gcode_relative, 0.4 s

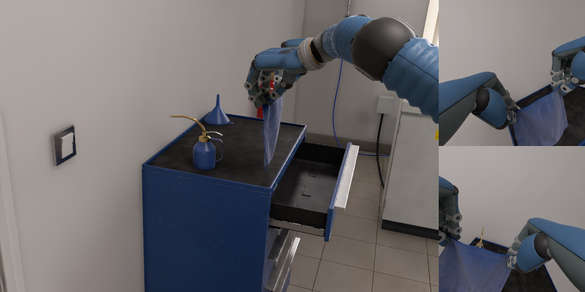R 732 -574 429, 33 18 -93, 94 -15 31, 0, tips 26 64 199, 36 86 201, 7 81 200, -22 81 194. L 735 -367 437, 26 -30 -92, -94 14 -31, 0, tips 26 -63 198, 37 -85 201, 7 -80 198, -22 -81 194. Camera 411 1042 840, 30 -88 -37, -94 -33 4

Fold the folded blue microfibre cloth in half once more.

T1 G91 G1 X0.0 Y-0.3 Z2.6 A-0.6 B0.1 C0.4 S0.0
T2 G91 G1 X-0.7 Y0.1 Z-0.8
